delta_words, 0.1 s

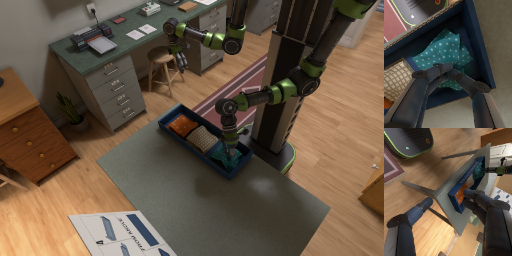R -104 795 1106, 30 67 -68, 27 -74 -61, 57, tips 0 -38 145, 12 37 146, -12 36 146. L 109 889 592, -1 100 2, 25 2 -97, 0, tips 0 8 144, 12 -1 145, -12 -4 147. Base. Camera 950, -5 77 64, 100 7 0

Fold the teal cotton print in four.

R right 0 open 1t500500500i500500500m500500500 Lt500495498i500503499m500506497
